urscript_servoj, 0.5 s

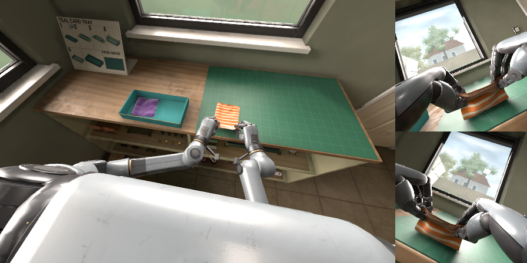R joints -30 7 -23 120 9 -6 2, 483 -123 869, 66 35 -67, 71 1 71, 0, tips 16 38 124, 24 52 125, 6 52 125, -13 48 121. L joints 12 35 -67 102 -71 -50 121, 486 -20 870, 67 -34 -66, -71 0 -71, 0, tips 16 -36 124, 24 -50 125, 6 -49 125, -13 -48 121. Torso joints 683. Base. Head 10 60. Camera 116 12 1421, 49 9 -87, 17 -98 0
servoj([-0.5227, 0.1297, -0.4070, 2.0902, 0.1571, -0.1063, 0.0384]) # right
rq_move(255) # right
set_thumb([0.016, 0.038, 0.124]) # right
set_index([0.024, 0.052, 0.125]) # right
set_middle([0.006, 0.052, 0.125]) # right
set_ring([-0.013, 0.048, 0.121]) # right
servoj([0.2063, 0.6193, -1.1686, 1.7764, -1.2393, -0.8716, 2.1039]) # left
rq_move(255) # left
set_thumb([0.016, -0.036, 0.124]) # left
set_index([0.024, -0.050, 0.125]) # left
set_middle([0.006, -0.049, 0.125]) # left
set_ring([-0.013, -0.048, 0.121]) # left
set_torso([0.683])
set_base([0.000, 0.000, 0.0000])
set_head([0.1747, 1.0481])

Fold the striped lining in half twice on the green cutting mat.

servoj([-0.4425, 0.0549, -0.3626, 2.1391, 0.1140, -0.4087, 0.0957]) # right
set_thumb([0.018, 0.054, 0.119]) # right
set_index([0.023, 0.041, 0.121]) # right
set_middle([0.006, 0.048, 0.123]) # right
servoj([0.2373, 0.5982, -1.1193, 1.8628, -0.8973, -0.8595, 1.8474]) # left
rq_move(254) # left
set_thumb([0.018, -0.051, 0.119]) # left
set_index([0.023, -0.041, 0.122]) # left
set_middle([0.006, -0.044, 0.123]) # left
set_base([0.000, 0.000, 0.0002])
set_head([0.1722, 1.0464])
